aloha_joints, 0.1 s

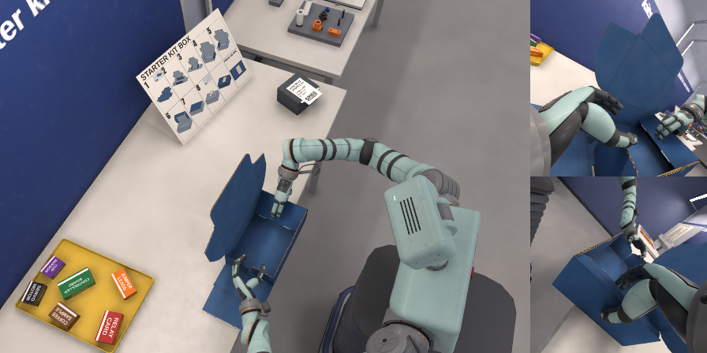R joints 56 45 -23 101 119 -97 -8, 518 -111 854, 1 14 -99, 6 99 14, 49, tips 13 11 104, 18 73 105, 4 73 105. L joints 66 74 -77 113 69 25 75, 524 101 880, -6 -99 -11, -100 7 -6, 48, tips 13 -9 105, 18 -69 105, 4 -69 105. Torso joints 143. Base. Camera 321 509 2137, 19 -47 -86, -92 -38 0
[1.144, 1.297, -1.336, 1.971, 1.198, 0.436, 1.302, 0.59, 0.013, -0.009, 0.105, 0.018, -0.069, 0.105, 0.004, -0.069, 0.105, 0.984, 0.779, -0.397, 1.766, 2.079, -1.692, -0.145, 0.61, 0.013, 0.011, 0.104, 0.018, 0.073, 0.105, 0.004, 0.073, 0.105, 0.143, 0.000, 0.000, 0.000]

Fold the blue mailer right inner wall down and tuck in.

[1.147, 1.293, -1.345, 1.965, 1.200, 0.431, 1.319, 0.58, 0.012, -0.010, 0.104, 0.018, -0.069, 0.105, 0.000, -0.068, 0.105, 0.987, 0.783, -0.404, 1.767, 2.070, -1.698, -0.143, 0.39, 0.013, 0.016, 0.104, 0.018, 0.068, 0.105, 0.004, 0.068, 0.105, 0.142, 0.000, 0.000, 0.000]
